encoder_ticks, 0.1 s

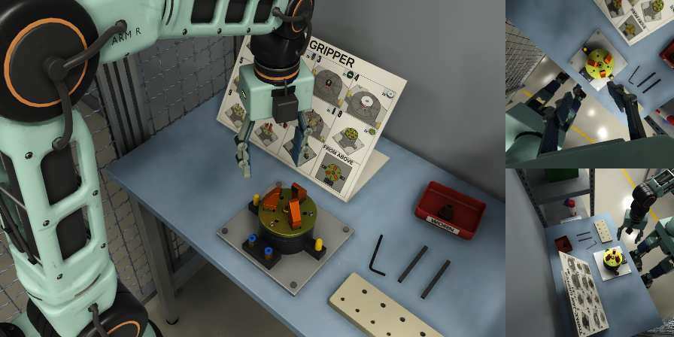R joints 2 1 7 114 0 65 -55, 403 28 281, 0 0 -100, 87 -50 0, 80. Torso joints 405. Base. Camera -28 -317 867, 50 45 -74, 67 -74 1
2071,2064,2123,3341,2043,2788,1419,80,405,0,0,2048

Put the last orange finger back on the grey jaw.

done
